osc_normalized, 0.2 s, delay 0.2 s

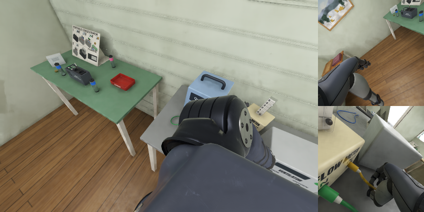R -157 -635 17, -13 -2 -99, -94 32 12, 0, tips 17 42 107, 19 51 108, 7 45 64, -10 43 57, -22 41 52. L 430 218 468, 0 0 -100, -100 0 0, 96, tips 15 12 123, 21 -106 124, 4 -106 125, -13 -107 122, -28 -104 102. Base. Head -58 50. Camera 91 -65 738, 34 -55 -77, -85 -53 0

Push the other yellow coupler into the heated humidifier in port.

[0.005, 0.033, 0.011, -0.001, 0.001, 0.028, 1.00, 0.000, 0.000, 0.000, 0.000, 0.000, 0.000, 0.000, 0.000, 0.000, 0.000, 0.000, 0.000, 0.000, 0.000, 0.000, 0.000, 0.000, 0.000, 0.000, 0.000, 0.000, -1.00, 0.000, 0.000, 0.000, 0.000, 0.000, 0.000, 0.000, 0.000, 0.000, 0.000, 0.000, 0.000, 0.000, 0.000, 0.000, 0.000, 0.000, 0.000, 0.000, 0.000]
